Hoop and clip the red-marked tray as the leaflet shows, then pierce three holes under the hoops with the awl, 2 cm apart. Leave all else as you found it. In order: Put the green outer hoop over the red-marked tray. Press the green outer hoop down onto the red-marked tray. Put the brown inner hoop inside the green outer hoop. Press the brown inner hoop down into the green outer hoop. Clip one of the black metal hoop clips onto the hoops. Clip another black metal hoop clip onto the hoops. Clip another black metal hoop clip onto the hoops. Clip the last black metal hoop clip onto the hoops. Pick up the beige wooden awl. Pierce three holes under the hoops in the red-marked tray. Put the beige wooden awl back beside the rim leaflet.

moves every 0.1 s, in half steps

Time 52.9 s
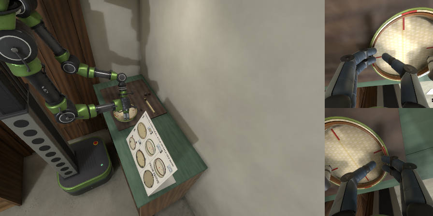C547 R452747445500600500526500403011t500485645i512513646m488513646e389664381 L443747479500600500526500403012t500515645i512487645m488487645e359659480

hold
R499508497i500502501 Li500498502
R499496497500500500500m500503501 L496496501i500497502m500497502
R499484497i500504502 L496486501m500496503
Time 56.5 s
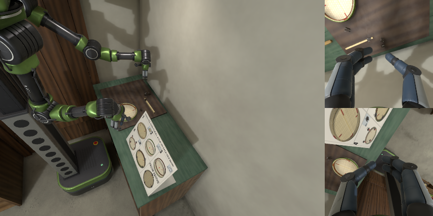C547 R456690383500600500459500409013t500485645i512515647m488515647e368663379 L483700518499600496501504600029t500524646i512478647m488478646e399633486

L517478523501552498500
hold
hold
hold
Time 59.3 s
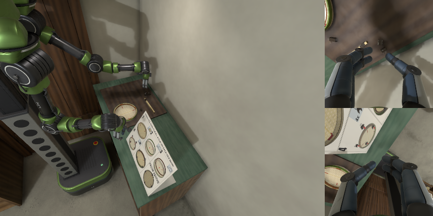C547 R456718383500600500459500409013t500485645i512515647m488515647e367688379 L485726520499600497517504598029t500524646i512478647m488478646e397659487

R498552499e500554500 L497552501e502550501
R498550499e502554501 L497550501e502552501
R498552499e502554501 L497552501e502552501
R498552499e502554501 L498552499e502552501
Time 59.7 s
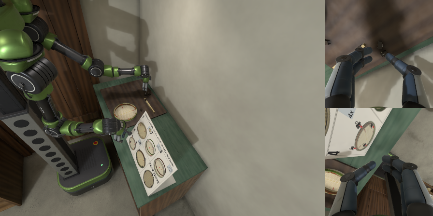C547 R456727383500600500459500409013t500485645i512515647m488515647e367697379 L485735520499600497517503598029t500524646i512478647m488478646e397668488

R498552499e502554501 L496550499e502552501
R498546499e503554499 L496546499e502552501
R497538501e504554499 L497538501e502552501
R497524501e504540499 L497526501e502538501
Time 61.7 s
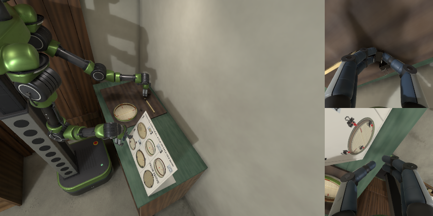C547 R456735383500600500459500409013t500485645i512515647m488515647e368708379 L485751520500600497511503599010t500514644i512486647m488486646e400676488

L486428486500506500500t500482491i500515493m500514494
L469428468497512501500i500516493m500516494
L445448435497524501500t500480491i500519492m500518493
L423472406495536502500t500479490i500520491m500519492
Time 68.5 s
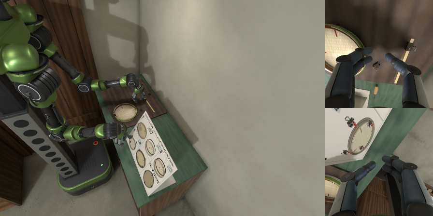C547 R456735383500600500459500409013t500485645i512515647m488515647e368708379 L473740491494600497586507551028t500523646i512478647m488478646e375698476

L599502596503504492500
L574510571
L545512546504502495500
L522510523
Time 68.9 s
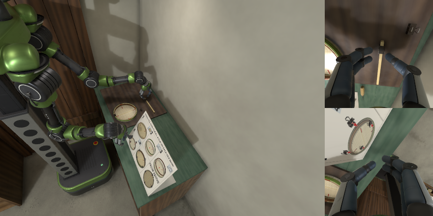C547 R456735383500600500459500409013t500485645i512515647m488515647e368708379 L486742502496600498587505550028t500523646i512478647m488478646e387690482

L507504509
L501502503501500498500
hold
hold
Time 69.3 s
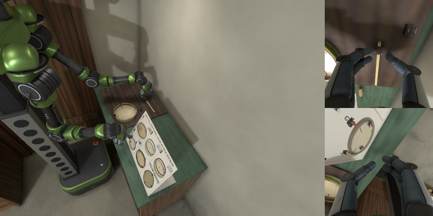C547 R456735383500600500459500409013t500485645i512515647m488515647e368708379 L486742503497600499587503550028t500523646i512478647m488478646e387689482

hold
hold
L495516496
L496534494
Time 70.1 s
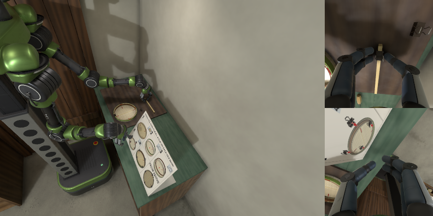C547 R456735383500600500459500409013t500485645i512515647m488515647e368708379 L486751502497600499587504550022t500520646i512481647m488481646e387689482

Lt500495500i500505500m500505500
L496502499t500495500i500505500m500504500
Lm500505500
L497496501t500492497i500506498m500505498
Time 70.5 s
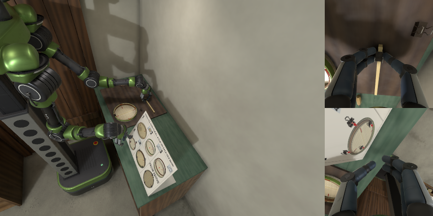C547 R456735383500600500459500409013t500485645i512515647m488515647e368708379 L486752502497600499587503550013t500516646i512485647m488485647e387689482

L497474501t500484492i500512494m500512495
L496450499t500479489i500516492m500515493
L488434487500498500500t500482491i500515494m500513495
L477434470499498502500t500480490i500517493m500516493
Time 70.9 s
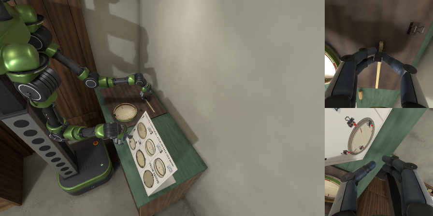C547 R456735383500600500459500409013t500485645i512515647m488515647e368708379 L485744501497600499586503550010t500513644i512486646m488486646e386690481

L455454443497496503500t500478489i500519492m500518492
L434474417496496505500t500478488i500520491m500519491
L417492395495496507500
L409496386495496507500
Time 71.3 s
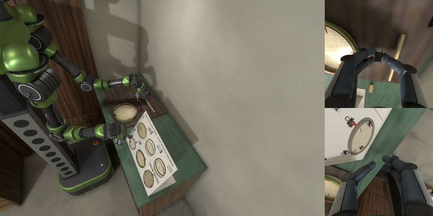C547 R456735383500600500459500409013t500485645i512515647m488515647e368708379 L475740487495600497585506552009t500513644i512486646m488486646e379695477

L412502390495496507500
L421508401495496507500t500477488i500521491m500520491
L441520428
L463528455499498504500i500521490
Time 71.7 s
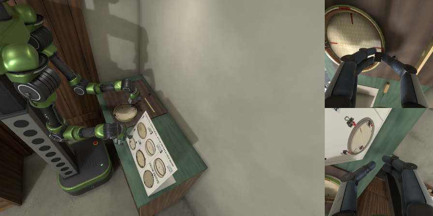C547 R456735383500600500459500409013t500485645i512515647m488515647e368708379 L463742472492600495584510554009t500513644i512486646m488486646e369701471

L482526479
L491518490
hold
hold
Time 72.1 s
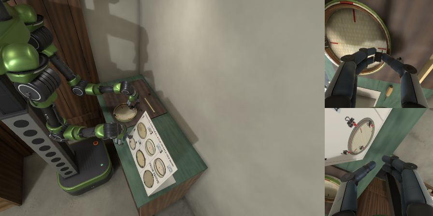C547 R456735383500600500459500409013t500485645i512515647m488515647e368708379 L462745470491599495584510554009t500513644i512486646m488486646e367702471

hold
L510500512t500478489
L522502523500498500500
L523504523
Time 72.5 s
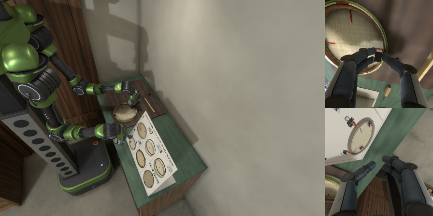C547 R456735383500600500459500409013t500485645i512515647m488515647e368708379 L464745472491599495583510554009t500513644i512486646m488486646e368701471

L517506517
L508506507
L501508503
L497512501
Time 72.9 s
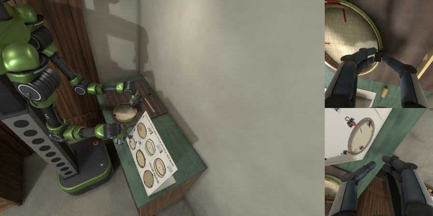C547 R456735383500600500459500409013t500485645i512515647m488515647e368708379 L466747474491599495583510555009t500513644i512486646m488486646e370700471

L496518501
L497520501
L497524501
L498520499
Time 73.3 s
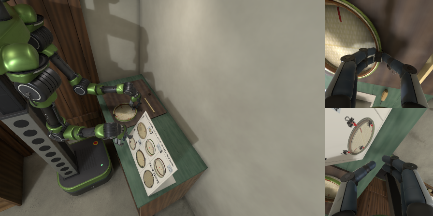C547 R456735383500600500459500409013t500485645i512515647m488515647e368708379 L466750474491599495583510555009t500513644i512486646m488486646e370700472

L497516501
hold
hold
L498500499
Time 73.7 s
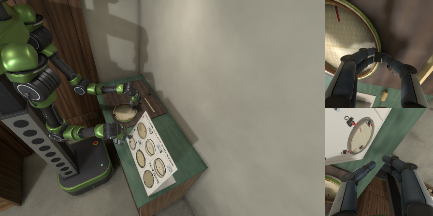C547 R456735383500600500459500409013t500485645i512515647m488515647e368708379 L466750474492599495583510555009t500513644i512486646m488486646e370700472

L496490501m500521490
L496484501
L497484501
L498486499
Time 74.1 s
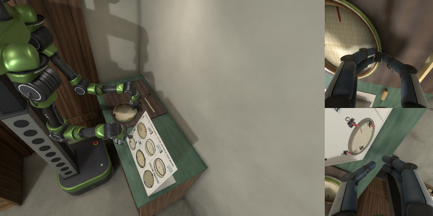C547 R456735383500600500459500409013t500485645i512515647m488515647e368708379 L466749474491599495583510555009t500513644i512486646m488486646e370701472

hold
L498494499
hold
hold
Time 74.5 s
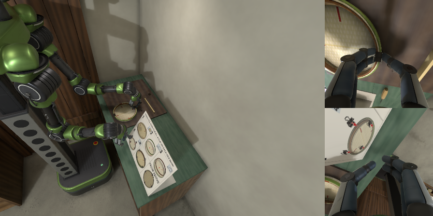C547 R456735383500600500459500409013t500485645i512515647m488515647e368708379 L466748474491599495583510555009t500513644i512486646m488486646e370700472

hold
hold
hold
L497498501
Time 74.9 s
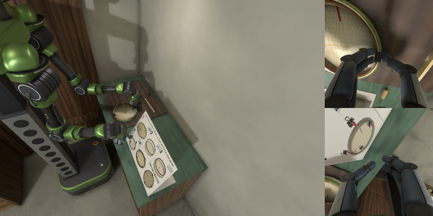C547 R456735383500600500459500409013t500485645i512515647m488515647e368708379 L466748474491599495583510555009t500513644i512486646m488486646e370700472

hold
hold
L497502501
L497508501t500484493i500516493m500516493
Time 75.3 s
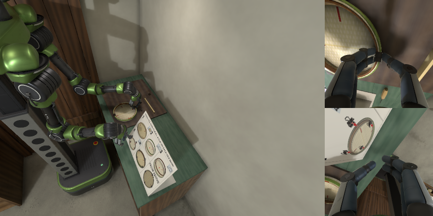C547 R456735383500600500459500409013t500485645i512515647m488515647e368708379 L466748474491599495583510555009t500513644i512486646m488486646e370700472

L497510501t500494498i500506498m500506498
Lt500501500i500499500m500499500
Lt500502500i500498500m500498500
L498496499t500503500i500497500m500497500
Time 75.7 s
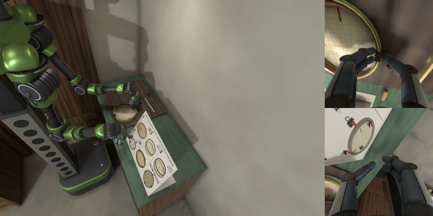C547 R456735383500600500459500409013t500485645i512515647m488515647e368708379 L466749474491599495583510555014t500515644i512484646m488484646e370700472

L498476499t500503500i500497500m500497500
L497452501
L501442504
L504448512t500503500i500498500m500498500
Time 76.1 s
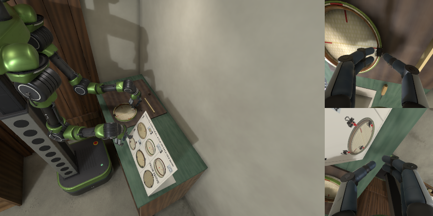C547 R456735383500600500459500409013t500485645i512515647m488515647e368708379 L466743474491599495583510555019t500518644i512482646m488482646e370700472

L517466536501502498500t500503501i500498500m500498500
L533482563501504498500t500504501i500497500m500497500
L551494595501504496500
L562498616503504497500t500503500i500498500m500498500
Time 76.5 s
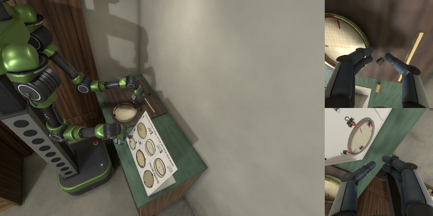C547 R456735383500600500459500409013t500485645i512515647m488515647e368708379 L472740485492600495584509553026t500522645i512479646m488479646e375698474

L569500627504506495500t500502500
L570498630504506495500
L570498630502506494500m500499500
L568496629503506492500
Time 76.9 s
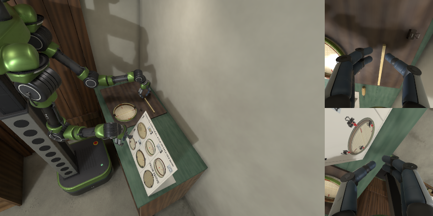C547 R456735383500600500459500409013t500485645i512515647m488515647e368708379 L484740506494600497586507550028t500523645i512478646m488478646e386690483

L563498619
L554502603502504494500
L535510572
L519518543501502496500
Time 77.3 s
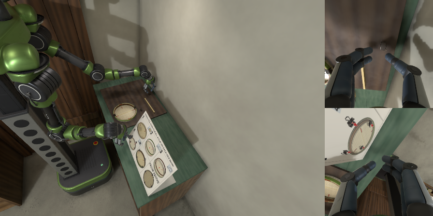C547 R456735383500600499459500409013t500485645i512515647m488515647e368708379 L493741522496600497587505548028t500523645i512478646m488478646e396680491

L507518517
L502512507
hold
hold
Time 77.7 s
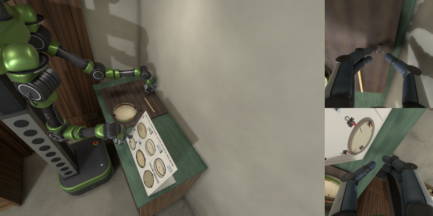C547 R456735383500600500459500409013t500485645i512515647m488515647e368708379 L494743523497600498588504548028t500523645i512478646m488478646e397678493

hold
hold
L497516501500498500500
L497534501500494500500
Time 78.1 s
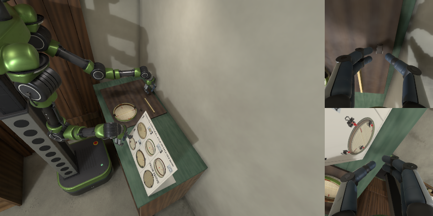C547 R456735383500600500459500409013t500485645i512515647m488515647e368708379 L494745524497600498587504549028t500523645i512478646m488478646e397678493

L497546501
L497546501t500497500i500504500m500504500
L496534499t500491500i500505500m500510500
L496522499t500496500m500506500
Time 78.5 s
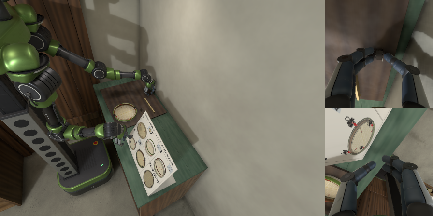C547 R456735383500600500459500409013t500485645i512515647m488515647e368708379 L494752524497600498586504550019t500519645i512481646m488483647e399676493

Lt500496500i500505500m500505500
Lt500496500i500505500m500503500
Lt500501500i500499500m500501500
Lt500487495i500509497m500510497
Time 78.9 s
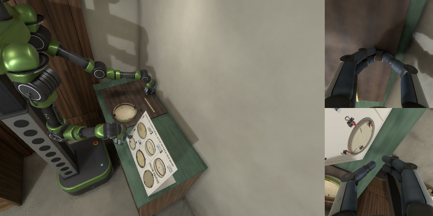C547 R456735383500600500459500409013t500485645i512515647m488515647e368708379 L494753524497600498586504550015t500517645i512484647m488485647e399676493

Lt500476488i500518492m500519492
Lt500471483i500523489m500524488
Lt500475486m500523489
Lt500476487
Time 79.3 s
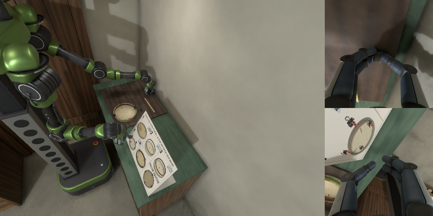C547 R456735383500600500459500409013t500485645i512515647m488515647e368708379 L494753524497600498586504550009t500512643i512485646m488486646e399676493

Lt500477488
hold
R498496499 L497494501
R498486499e500488500 L497484501e502486501
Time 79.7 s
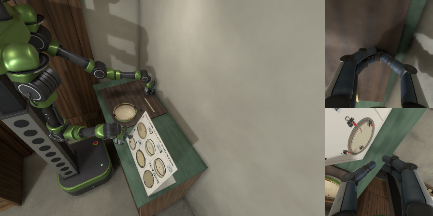C547 R456735383500600500459500409013t500485645i512515647m488515647e368708379 L494753524497600498586504550009t500512643i512486646m488486646e399676493

R498472499e500472500 L497470501e502470501
R497454501e500456500 L498454499e502454501
R497440501e503450499 L496440499e500448500
R497434501e504446499 L496434499e498448499
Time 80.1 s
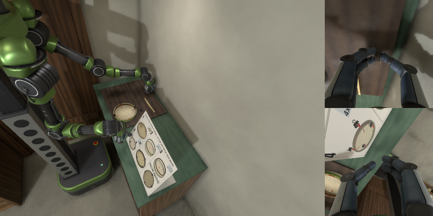C547 R456728383500600500459500409013t500485645i512515647m488515647e368703379 L494745524497600498586504550009t500512643i512486646m488486646e399671493

R498436499e504446499 L496436499e500446500
R498442499e503446499 L496442501e502444501
R498444499e500446500 L497446501e504442501
R498446499e500446500 L497446501e504442501
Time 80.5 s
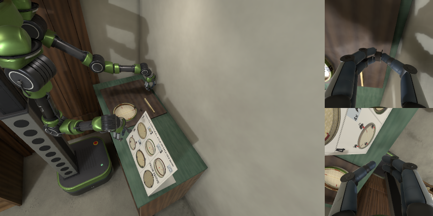C547 R456718383500600500459500409013t500485645i512515647m488515647e369694379 L494735524497600498586504550009t500512643i512486646m488486646e398662493

R498446499e500446500 L498444499t500478489i500523489m500524488e504442501
R498444499e500446500 L496442499e502444501
R498444499e500446500 L496442499e502442501
R498444499e500444500 L496444499e502442501
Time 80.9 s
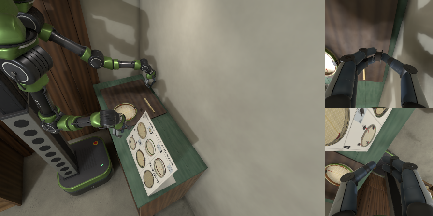C547 R456709383500600500459500409013t500485645i512515647m488515647e369685379 L494726524497600498586504550009t500512643i512486646m488487646e398653493

R497444501e500444500 L497444501e504440501
R497448501e500444500 L497448501e504440501
R497458501e496446501 L497458501e508438503
R498474499e496462501 L498474499e506454502
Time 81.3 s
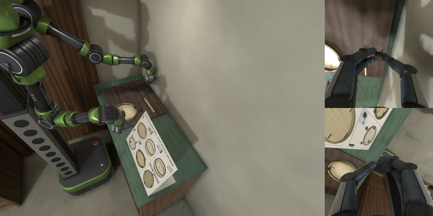C547 R456701383500600500459500409013t500485645i512515647m488515647e368676379 L494719524497600498586504550009t500512643i512486646m488487646e399644493

Lt500478489i500522489
L498494499
Li500522490
hold
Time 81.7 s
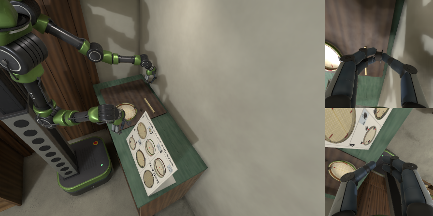C547 R456700383500600500459500409013t500485645i512515647m488515647e368673379 L494718524497600498586504550009t500513643i512486646m488487646e399641493

hold
hold
L484502490500490500500
L468508476500478500500
